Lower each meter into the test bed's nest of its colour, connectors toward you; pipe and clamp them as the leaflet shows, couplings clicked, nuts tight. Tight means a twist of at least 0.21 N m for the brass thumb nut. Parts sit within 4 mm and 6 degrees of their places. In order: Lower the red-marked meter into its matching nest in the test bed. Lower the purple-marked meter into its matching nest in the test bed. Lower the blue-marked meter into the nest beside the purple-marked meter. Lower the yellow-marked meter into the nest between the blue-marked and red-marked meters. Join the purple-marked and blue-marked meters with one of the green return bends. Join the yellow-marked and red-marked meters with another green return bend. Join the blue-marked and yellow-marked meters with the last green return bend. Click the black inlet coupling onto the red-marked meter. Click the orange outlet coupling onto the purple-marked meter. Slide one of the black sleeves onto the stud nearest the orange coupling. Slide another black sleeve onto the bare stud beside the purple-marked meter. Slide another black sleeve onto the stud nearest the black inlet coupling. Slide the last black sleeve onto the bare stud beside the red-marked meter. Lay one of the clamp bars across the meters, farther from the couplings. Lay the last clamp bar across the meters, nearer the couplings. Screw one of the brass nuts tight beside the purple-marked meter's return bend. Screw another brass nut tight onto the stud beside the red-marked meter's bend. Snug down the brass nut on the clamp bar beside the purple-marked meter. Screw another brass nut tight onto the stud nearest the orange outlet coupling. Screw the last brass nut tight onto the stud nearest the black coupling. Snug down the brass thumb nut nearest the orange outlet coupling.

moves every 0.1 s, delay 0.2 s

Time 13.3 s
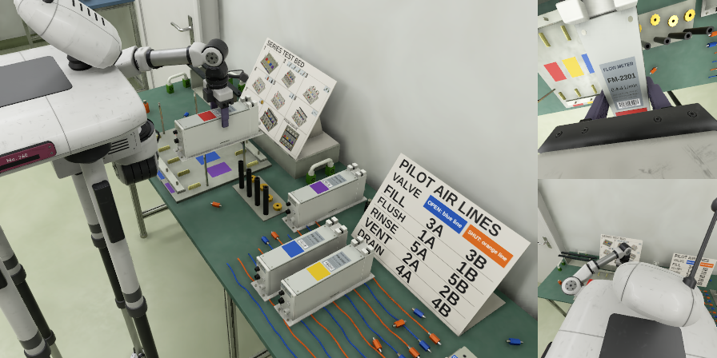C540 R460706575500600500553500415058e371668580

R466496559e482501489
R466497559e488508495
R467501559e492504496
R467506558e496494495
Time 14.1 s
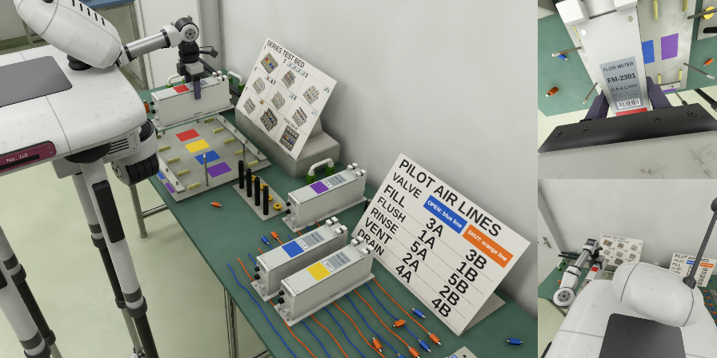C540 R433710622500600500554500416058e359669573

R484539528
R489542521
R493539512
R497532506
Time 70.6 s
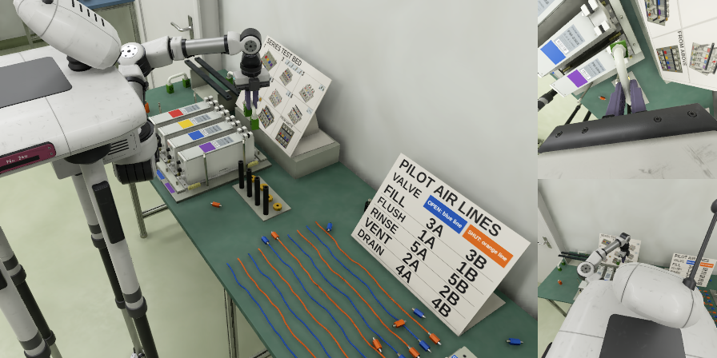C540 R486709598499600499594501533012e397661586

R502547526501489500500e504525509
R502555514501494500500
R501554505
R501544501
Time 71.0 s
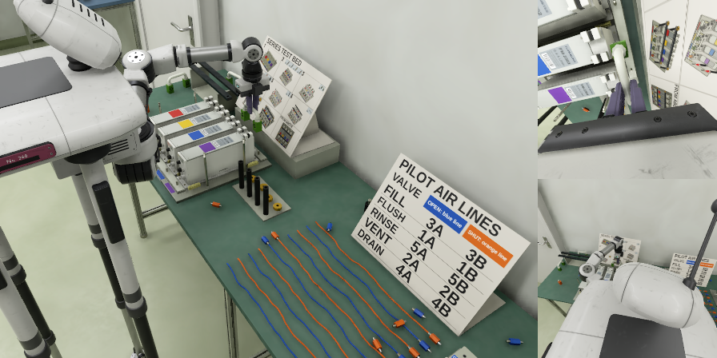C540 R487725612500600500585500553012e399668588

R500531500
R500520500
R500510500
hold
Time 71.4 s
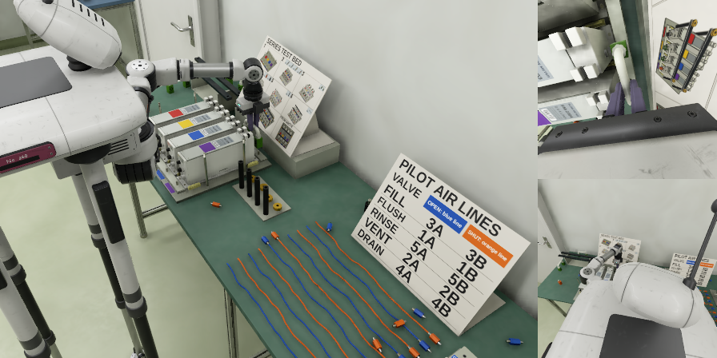C540 R487741613500600500584500554012e399677591

hold
R500500499
R500502499
R501504500
R501505500499500499500
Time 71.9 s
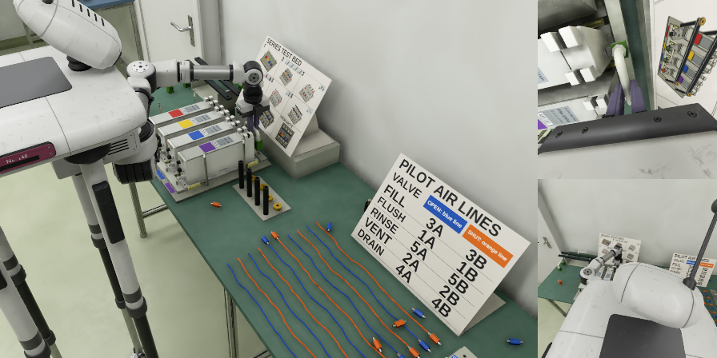C540 R487743613500600500584500554012e399678591

R501505500
R500505500
R500505500
R500505499
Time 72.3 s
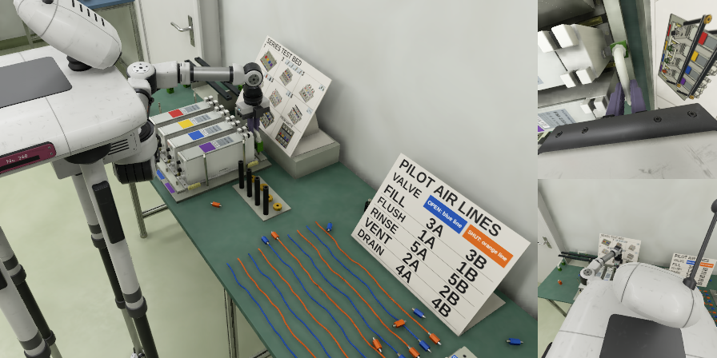C540 R487745613501600499584500554012e399680591

R500505499
R500505500
R500505500
R500505500
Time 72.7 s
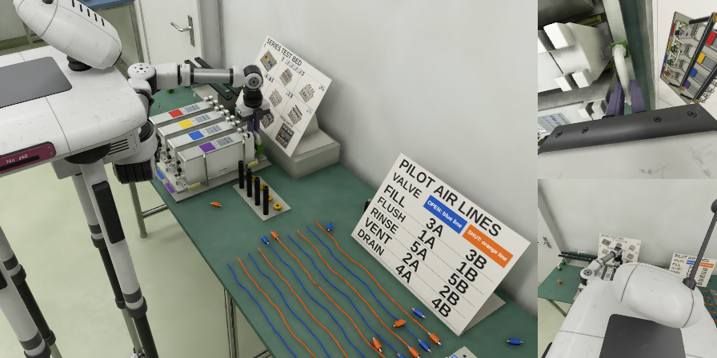C540 R487747613500600500584500554012e399681591

R500505500
R500505500
R500505500
R500505500
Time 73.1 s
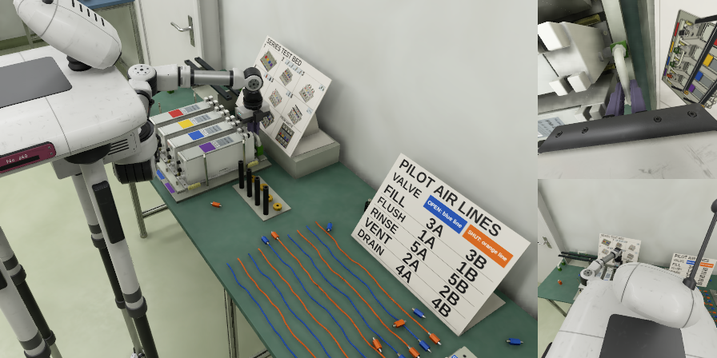C540 R487749613501600499584500554012e399682592

hold
hold
R500501500
hold
hold
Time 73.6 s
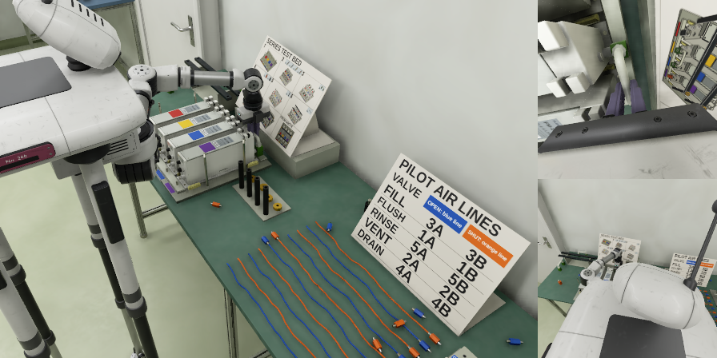C540 R487750613501600500584500554012e399682592

hold
R500500500
hold
hold
hold
R500500500500500500510
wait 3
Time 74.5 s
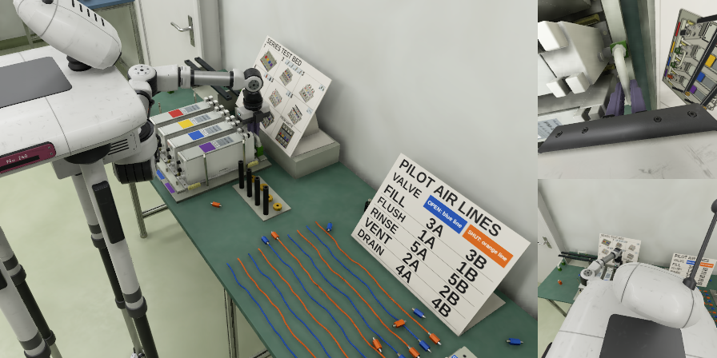C540 R487750613501600500584500554012e399682592

hold
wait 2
R500493500
R500483500
R500467500
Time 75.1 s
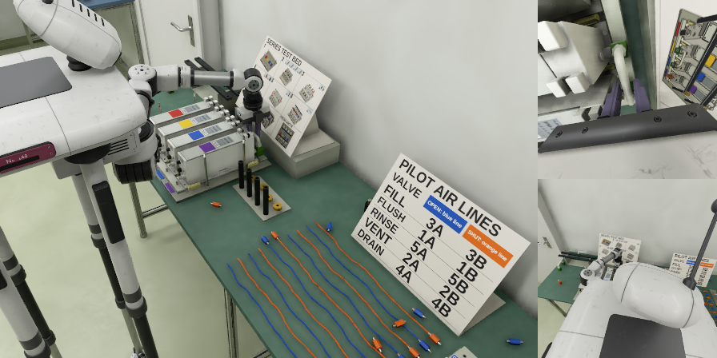C540 R487750613501600500584500554022e399682592

R499452500500502500500
R495451503500511500500
R491460505500523500500
R487471507499532500500
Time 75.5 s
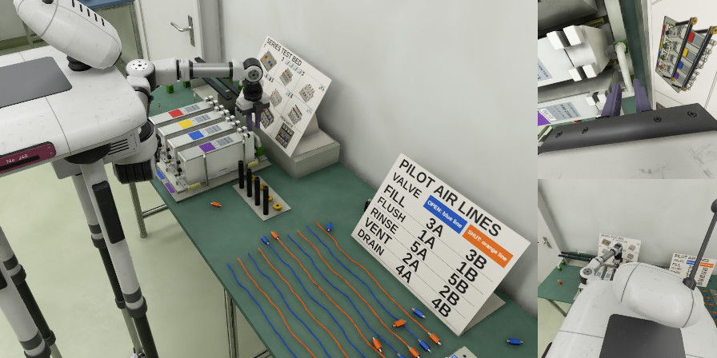C540 R487737613501600500585500553022e399676590

R486478508500537500500
R487486508500534500500
R490493506500527500500
R494500503500518500500
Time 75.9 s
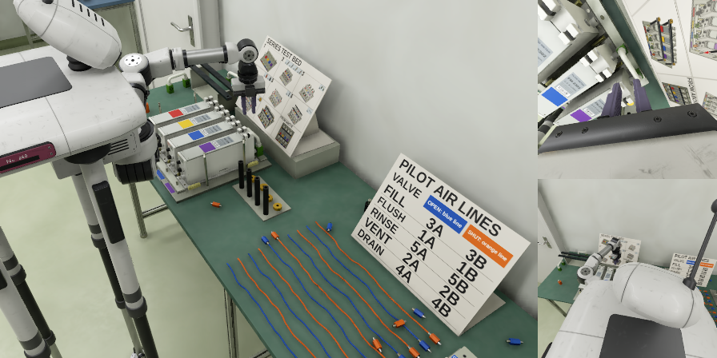C540 R482723616501600500600499508022e395671589

R496506502500510500500
R498507501500504500500
hold
hold
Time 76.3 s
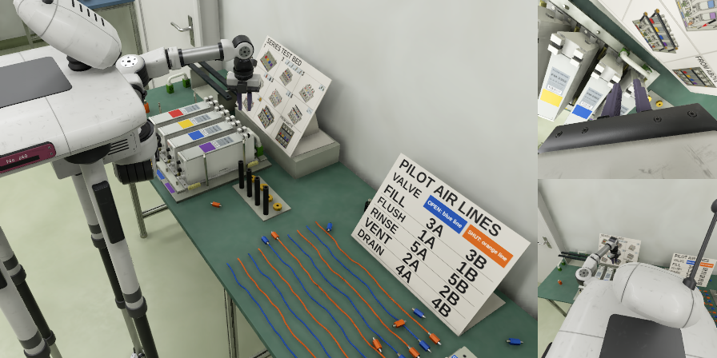C540 R479723617501600499599499486022e393673589

hold
hold
B500502500
B500505500
B500509500
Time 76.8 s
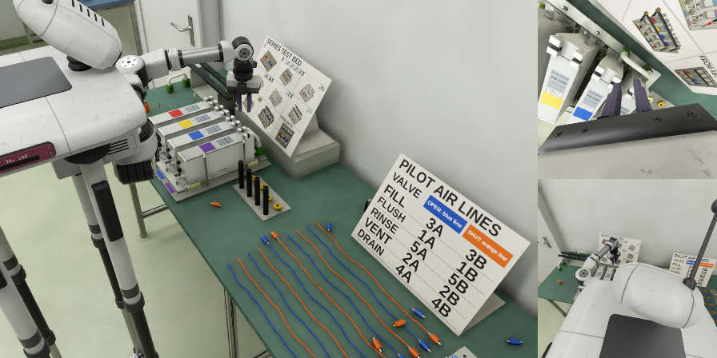C540 R479724617501600499599499485022e393673589

B500512500
B500515500
B500518500
B500521500
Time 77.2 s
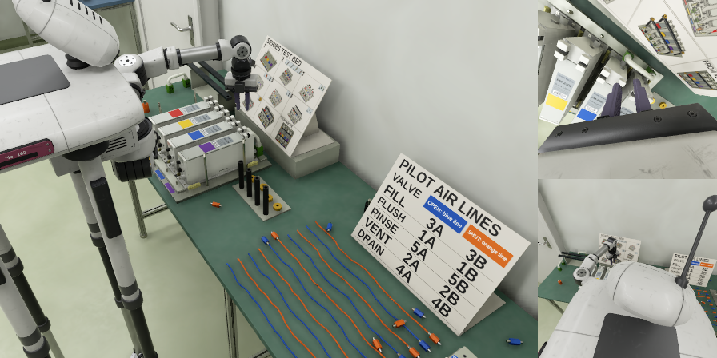C540 R477724621501600499599499485022e391673593

B500524500
B500527500
B501530500
B501532500
